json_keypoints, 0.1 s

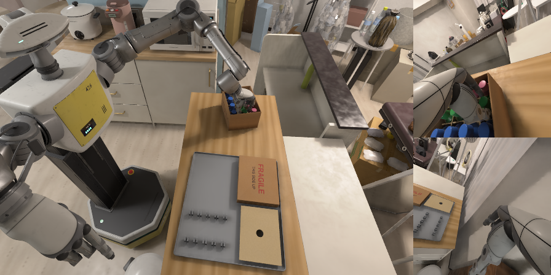R 474 -407 430, 0 0 -100, 98 -20 0, 71, tips 9 -10 133, 17 108 136, 6 47 81, -11 43 72. L 678 374 111, 0 -1 -100, -73 -68 0, 17, tips 15 -27 134, 16 -74 135, 7 -47 80, -11 -43 71. Base. Camera 737 -447 900, -19 59 -78, 95 30 0
{"right": {"points": [474.2, -407.1, 550.4, 429.6, -397.7, 430.3, 519.2, -416.1, 430.5], "thumb": [8.7, -10.2, 133.0], "index": [16.7, 107.7, 135.6], "middle": [6.5, 47.2, 80.6], "ring": [-10.6, 43.2, 71.7]}, "left": {"points": [678.3, 374.3, 230.5, 664.6, 361.1, 110.6, 691.7, 386.2, 110.4], "thumb": [14.7, -27.4, 134.5], "index": [15.9, -74.1, 135.2], "middle": [7.0, -47.0, 79.6], "ring": [-10.7, -43.4, 71.3]}, "base": [0.0, 0.0, 0.000]}

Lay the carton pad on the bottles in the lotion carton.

{"right": {"points": [474.2, -407.3, 550.3, 429.5, -397.7, 430.3, 519.5, -416.2, 430.4], "thumb": [8.8, -9.9, 133.1], "index": [17.2, 112.3, 134.4], "middle": [6.2, 47.4, 81.4], "ring": [-10.7, 43.2, 71.5]}, "left": {"points": [678.6, 374.4, 240.3, 664.9, 361.3, 120.4, 691.9, 386.4, 120.3], "thumb": [14.6, -27.6, 134.5], "index": [15.7, -73.8, 135.1], "middle": [6.9, -47.1, 79.6], "ring": [-10.6, -43.4, 71.5]}, "base": [0.2, 0.0, -0.001]}
